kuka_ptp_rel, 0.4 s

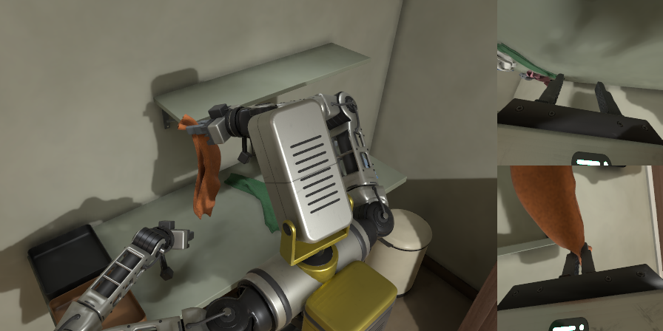R joints 129 24 -75 108 -109 80 -110, 432 22 392, 86 36 -38, -38 92 0, 6. L joints 93 66 -91 131 -102 42 -155, 423 109 82, 46 -61 -65, 74 66 -9, 60. Torso joints 223. Base. Camera -303 468 917, 61 -52 -60, -65 -76 0

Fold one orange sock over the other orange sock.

R: PTP_REL {A1 0.47, A2 0.22, A3 -0.78, A4 0.30, A5 0.19, A6 -0.60, A7 0.42}
R: GRIP(4.5)
L: PTP_REL {A1 -17.90, A2 4.48, A3 9.32, A4 2.25, A5 -13.65, A6 -21.56, A7 -0.86}
SET_torso({t1 1.7})
